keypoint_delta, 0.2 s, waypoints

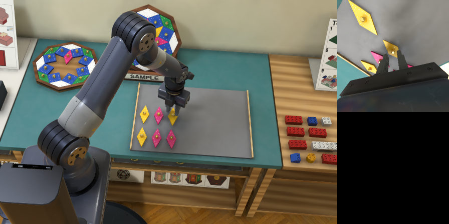R 62 1243 973, 0 100 0, 89 0 -45, 25. Base. Camera 1296, 3 79 61, 100 -4 0

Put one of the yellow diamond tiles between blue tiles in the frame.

R501512500 B500500500
